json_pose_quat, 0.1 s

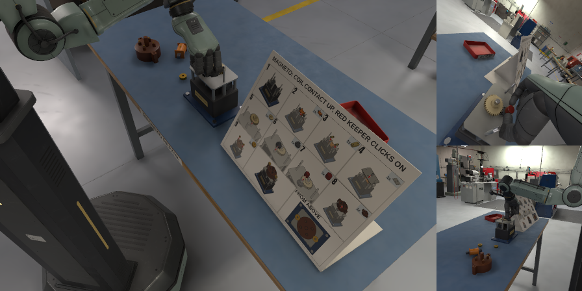R 288 -369 140, 0 0 -100, -71 -70 0, 11, tips 23 35 129, 23 78 130, 8 52 90, -14 48 80. Base. Camera -461 -545 738, 63 12 -77, 17 -99 -2
{"arm": {"position": [0.288, -0.369, 0.140], "rotation": [0.001, 0.923, -0.385, -0.001], "gripper": 0.011, "thumb": [0.023, 0.035, 0.129], "index": [0.023, 0.078, 0.130], "middle": [0.008, 0.052, 0.090], "ring": [-0.014, 0.048, 0.080]}, "base": [0.000, 0.000, 0.000]}

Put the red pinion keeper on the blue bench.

{"arm": {"gripper": 0.008, "thumb": [0.023, 0.037, 0.129], "index": [0.024, 0.074, 0.130], "middle": [0.008, 0.053, 0.090]}}
